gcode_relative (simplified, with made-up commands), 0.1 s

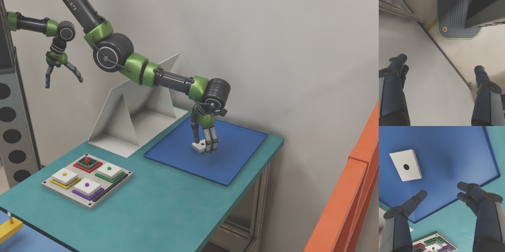R 511 -455 935, -1 0 -100, 17 -99 0, 59, tips 0 -38 146, 12 37 146, -12 38 146. L 100 219 945, 12 -1 -99, -99 9 -12, 126, tips 0 75 145, 12 -74 147, -12 -74 147. Base. Camera 74 -1545 1695, 29 81 -50, 94 -33 1

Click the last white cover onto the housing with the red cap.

T1 G91 G1 X5.9 Y16.5 Z-4.8 A-0.1 B0.0 C0.6 S58.4
